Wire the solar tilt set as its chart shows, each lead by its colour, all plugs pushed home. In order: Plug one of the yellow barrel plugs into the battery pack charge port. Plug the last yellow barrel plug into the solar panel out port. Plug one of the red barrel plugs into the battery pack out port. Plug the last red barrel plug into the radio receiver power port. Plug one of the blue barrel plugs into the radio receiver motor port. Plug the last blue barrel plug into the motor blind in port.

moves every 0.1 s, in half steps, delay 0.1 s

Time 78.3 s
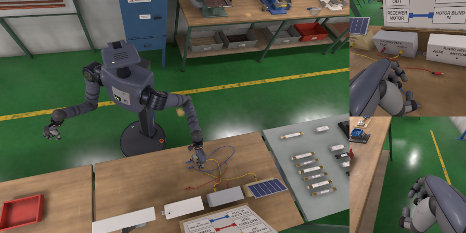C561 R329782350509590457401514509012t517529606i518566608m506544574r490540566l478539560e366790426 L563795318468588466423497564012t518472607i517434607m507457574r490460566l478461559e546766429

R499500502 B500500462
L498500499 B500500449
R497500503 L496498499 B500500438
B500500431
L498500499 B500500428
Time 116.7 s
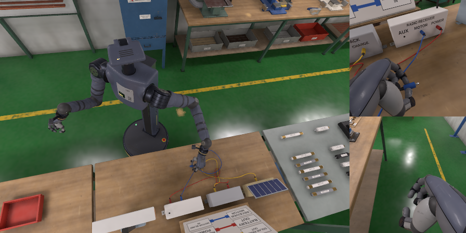C561 R331782363507590456402514514012t517529606i518566608m506544574r490540566l478539560e373790436 L562816320455589491479500598002t518466607i518443608m506455564r490458557l478459552e558763424

hold
hold
L483500493501492503500
L463500484502484505500
L444500474503476508500
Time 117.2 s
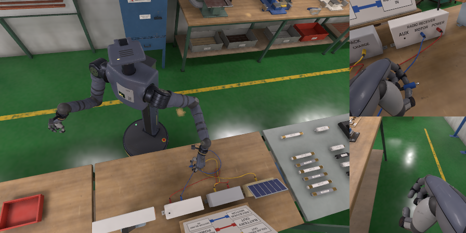C561 R331782363507590456402514514012t517529606i518566608m506544574r490540566l478539560e373790436 L560815319455588490475499597002t518466607i518443608m506455564r490458557l478459552e558763425

L429500468503470510500
L418500464504464512500
L415498460504462512500t500494497i501506497
L415500458506462513500t500493497i501507496m500500499r499499499
L415500458506462513500i502508496l500500499
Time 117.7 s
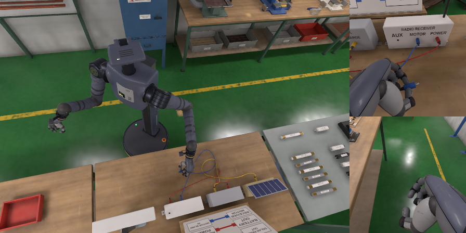C561 R331782363506590456402514514012t517529606i518566608m506544574r490540566l478539560e373790436 L539815309451584478448492585002t517466606i518443608m506455564r490458557l478459552e548774422

L415500460506460513500t501492496i502508495e415562458
L412500461506460511500t502491496i502509495e439542457
L412500461506462511500e462528453
L412500461504462512500e472524446
L412500461506462513500e473522438
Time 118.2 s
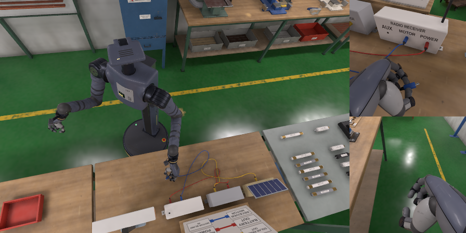C561 R331782363506590456402514514012t517529606i518566608m506544574r490540566l478539560e373790436 L516815298451580465423480561001t518466606i519444608m506455563r489457556l478458551e530788411

L410500461506462513500e458522432
L408500460506462513500e452520425
L406500459506462513500t501492496i501507496e452514419
L411498459506462513500t501495498i500505498e449508416
L412498461506462513500t501496498i500504498e450502414
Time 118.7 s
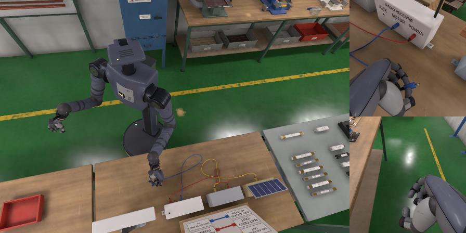C561 R331782363507590456402514514012t517529606i518566608m506544574r490540566l478539560e373790436 L491814287457576452410468530001t518466606i519444608m506455563r489457556l478458551e519793392

L411498463506462513500m500500501l501500501e453494411
L412496461506462513500r500500501e444488412
L411498459506462513500e430484415
L413502453506464513500e416478424
L433508440505470510500e417472431
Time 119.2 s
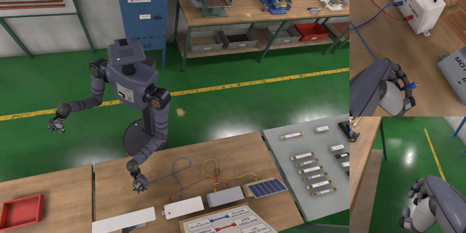C561 R331782363506590456402514514012t517529606i518566608m506544574r490540566l478539560e373790436 L468814276468574442410457495002t518466606i519444608m506455564r490457557l478458552e504791369

L459512430503478508500t501494497i501505497r500500499e434468438
L486512437502488505500t501493497i501506497m500500499
L501510453t501492496i502507496l500500499
L507506477i502508496
Li501507496
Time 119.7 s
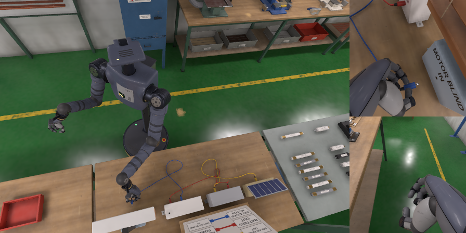C561 R331782362507590456402514514012t517529606i518566608m506544574r490540566l478539560e373790436 L461817261472575439414453482002t518466606i519444608m506455563r490457557l478458551e489784354

Lt501493497i500506496
Lt501496498i500504497
Li501504498l500500501
L501500498500498500500m500500501
L502500484t500496498r500500501
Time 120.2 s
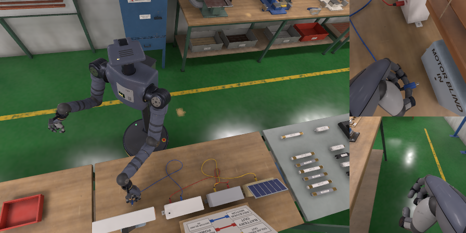C561 R331782362507590456402514514012t517529606i518566608m506544574r490540566l478539560e373790436 L461817260472574439414453482002t518466606i519444608m506455563r490457556l478459551e489784354

L504500467500496500500
L506500462500496500500
L506500464500496500500
L504500474l501500500
L503500482
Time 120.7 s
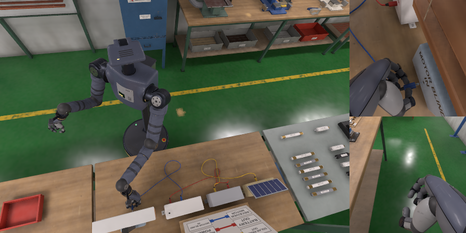C561 R331782362507590456402514514012t517529606i518566608m506544574r490540566l478539560e373790436 L462817252474574438414453479002t518466606i519444608m506455564r490457557l478459552e487780348

L503500486
L503498486
hold
Lt501495498
Li500506497r500500499
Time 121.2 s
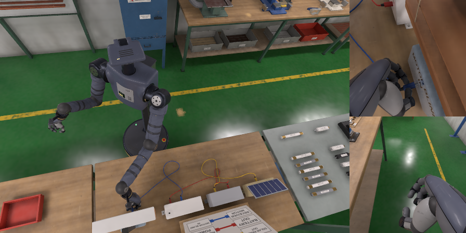C561 R331782363507590456402514514012t517529606i518566608m506544574r490540566l478539560e373790436 L463817249474575438414453479002t517466606i519443608m506455564r490457557l478458552e486778346

Lt502494497i501507496m500500499
Lt502491496i502509495
L501498496504500501500t502485492i503514491m500500501
L501494496506500500500t503480488i504518487m500500501
L502492494506500500500i504519487m500499500
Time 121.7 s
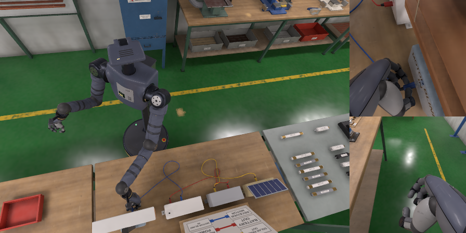C561 R331782363507590456402514514012t517529606i518566608m506544574r490540566l478539560e373790436 L463817250474575440415453478001t518465606i519443608m506455564r490457557l478459552e486778345

L503492493l500500499
L505494487m500500499
L505494483r500499499
L504494478
L506494474
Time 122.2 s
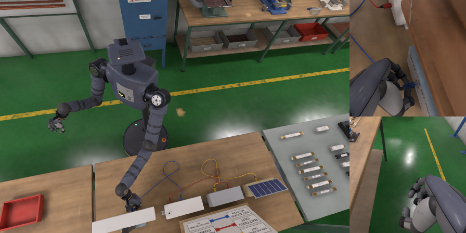C561 R331782363507590456402514514012t517529606i518566608m506544574r490540566l478539560e373790436 L463816248474577442415453477000t517465606i518443609m506455563r490457556l478459551e485776343

L502494477
L502494484
L500494489
L500496494
L501498498
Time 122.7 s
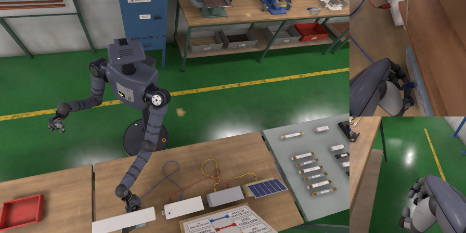C561 R331782363507590456402514514012t517529606i518566608m506544574r490540566l478539560e373790436 L463816247474577442415453476000t516464606i518443609m506455563r490457556l478459551e485775342

L501498503
L501498503500500500500
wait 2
L500498500t501490495i502511494
L501498498t499500500i500501500
L501496498t500502500i500499500
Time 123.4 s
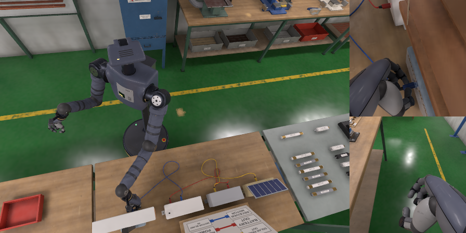C561 R331782362507590456402514514012t517529606i518566608m506544574r490540566l478539560e373790436 L463816248474577442415453477000t517465606i518443609m506455563r490457556l478459551e485775343

L502496501t500503501i500497500
L502490505t501504500i500496499
L504484512t500507501i499492499m500501503r500501502l500501501
L502486511t500504500m500500506r500502505l501502505
Lt500502500i499496500m500500506r500501504l500501504
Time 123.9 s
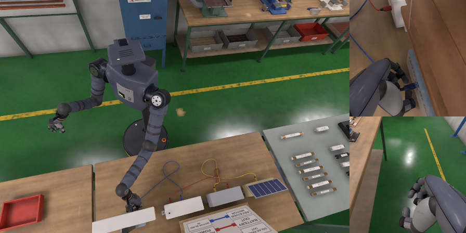C561 R331782362507590456402514514012t517529606i518566608m506544574r490540566l478539560e373790436 L464814249474577442415453477008t517469607i518438608m506455564r490457556l478459551e486776344

L500500500m500500506r500503504l501502504
Li500501499m500501505r500502504l501501504
Lm500501504l501501504
Lm500500503l500499503
L498490510r500500502l500500501
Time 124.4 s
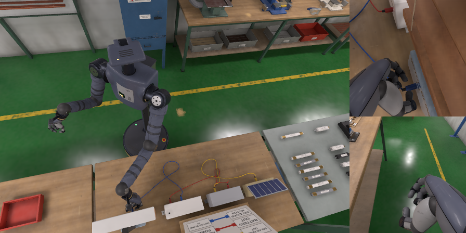C561 R331782362507590456402514514012t517529606i518566608m506544574r490540566l478539560e373790436 L464813249474577442415453477011t517472607i517434608m506457573r490460563l479461558e486776344

L496476526l500500501e510512513
L491460546500502500500
L487444561500504500500r500499501
L482440568500514500500
L483446566500530500500
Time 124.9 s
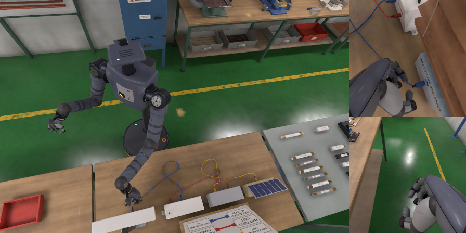C561 R331782362507590456402514514012t517529606i518566608m506544574r490540566l478539560e373790436 L462805258473577442414453478011t517471607i517435607m506456574r490460565l479461560e488780348

L487458561500540500500e537520525
L490466552502542501500e552514516
L492470548502542501500e549510511
L492472548500544500500e544508513
L492472548500542500500
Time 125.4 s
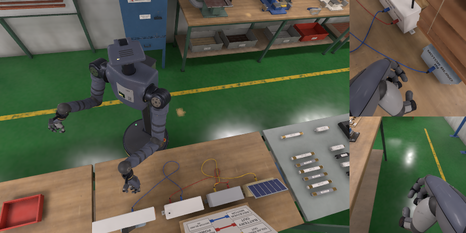C561 R331782362507590456402514514012t517529606i518566608m506544574r490540566l478539560e373790436 L458794274455577454412453507011t517471607i517435607m506456574r490460566l479461560e498785354

L491470544500538500500e539500505
L492474536500532500500e537496497
L496484526500526500500
L498490516502516501500
hold
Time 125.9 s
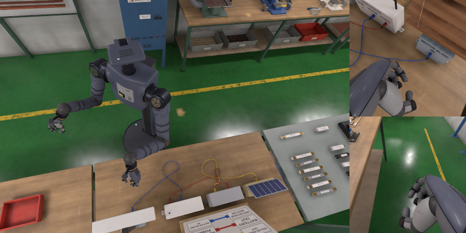C561 R331782363507590456402514514012t517529606i518566608m506544574r490540566l478539560e373790436 L456787286443577470419453535011t517471607i517435607m506456574r490460566l479461560e507785356

hold
hold
hold
hold
L501500498
hold
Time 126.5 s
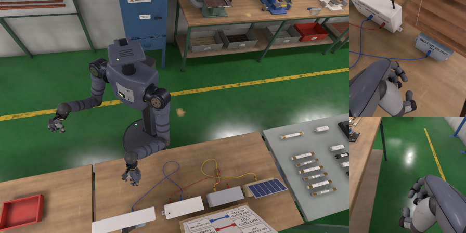C561 R331782362507590456402514514012t517529606i518566608m506544574r490540566l478539560e373790436 L456787286442577472420453537011t517471607i517435607m506456574r490460566l479461560e508785356

hold
hold
hold
hold
hold
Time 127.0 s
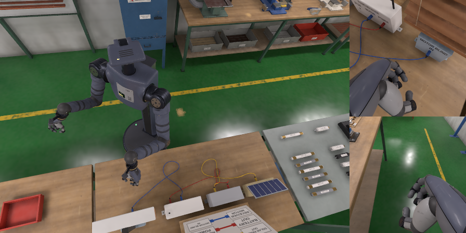C561 R331782362507590456402514514012t517529606i518566608m506544574r490540566l478539560e373790436 L456787286442577472420453537011t517471607i517435607m506456574r490460566l479461560e508785356

hold
hold
hold
hold
hold
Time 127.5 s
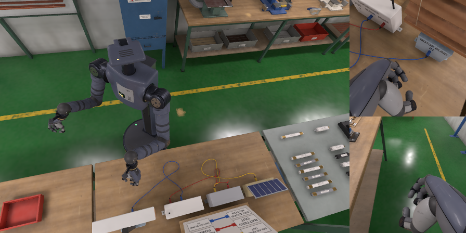C561 R331782362507590456402514514012t517529606i518566608m506544574r490540566l478539560e373790436 L456787286442577472420453537011t517471607i517435607m506456574r490460566l479461560e508785356

done
